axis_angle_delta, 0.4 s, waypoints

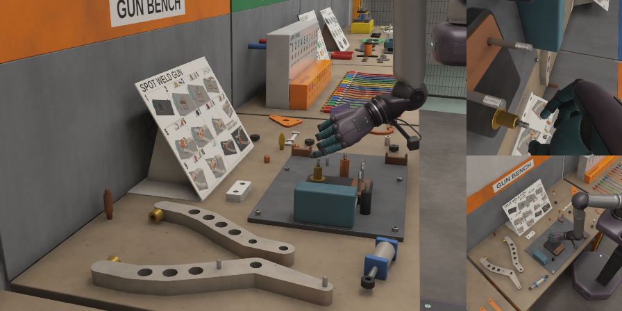R 383 335 100, 79 -21 -57, 25 97 0, 19, tips 15 23 124, 15 71 125, 6 43 74, -10 41 66, -21 39 60. Base. Camera 191 1502 487, 31 -90 -32, -95 -32 -1

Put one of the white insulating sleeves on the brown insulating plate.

position: 0.0 0.0 0.0; gripper: 7.2; thumb: 0.0 -3.0 0.0; index: 0.6 3.0 0.0; middle: -0.1 3.9 4.8; ring: 0.0 0.0 -0.1; little: 0.0 0.0 -0.1
